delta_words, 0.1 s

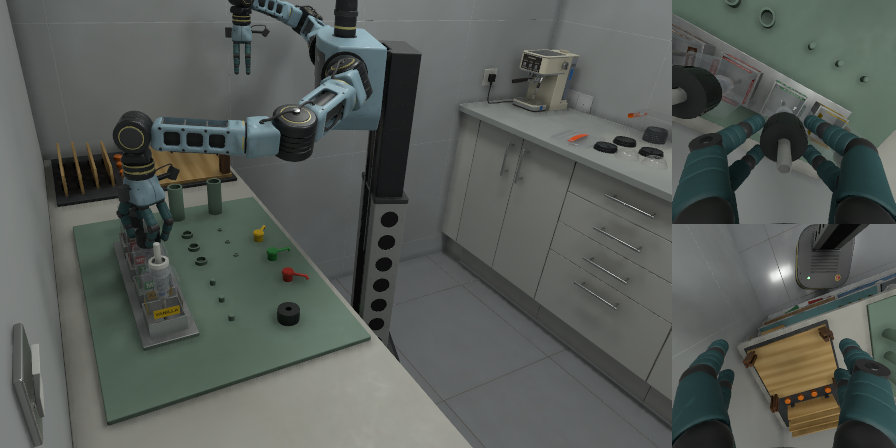R -293 388 1778, 0 100 0, 14 0 -99, 112, tips 19 -66 131, 19 66 131, -19 66 131, -19 -66 131. L -359 556 925, 0 100 0, 82 0 -57, 40, tips 19 28 131, 19 -28 131, -19 -28 131, -19 28 131. Base. Camera 736, 3 48 88, 100 -6 0

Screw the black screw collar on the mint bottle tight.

R right 0 L right 0 ccw 30 open 1t500500500i500501500m500500500r500500500 B500500500
